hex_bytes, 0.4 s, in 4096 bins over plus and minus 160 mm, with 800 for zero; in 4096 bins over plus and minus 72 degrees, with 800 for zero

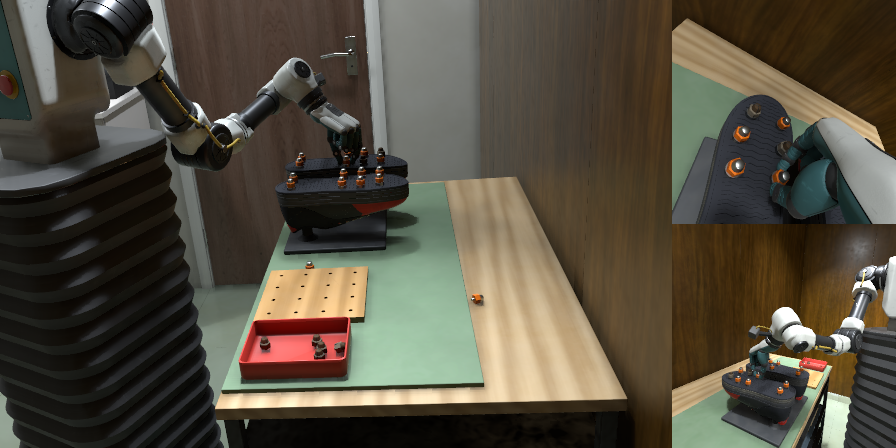R -18 476 1539, 0 100 1, 93 0 -37, 5, tips 14 32 124, 16 60 125, 6 45 63, -10 43 56, -22 42 50. Base. Camera 1439, -3 38 92, 100 9 0

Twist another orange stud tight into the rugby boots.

7FD8087F87FC7F4AF1FFF8188467D980A7C97E5800800800800800800800800800800800800
